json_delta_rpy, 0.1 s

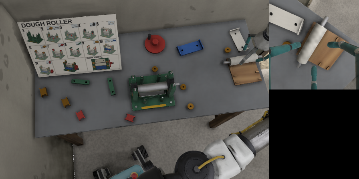R 325 -796 84, 0 0 -100, -96 29 0, 78, tips 0 -46 200, 40 23 200, -40 23 199. Base. Camera 108 -70 1179, 28 -14 -95, -46 -89 0

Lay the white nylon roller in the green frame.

{"arm": {"position": {"x": 0.2, "y": -0.6, "z": -10.8}}}
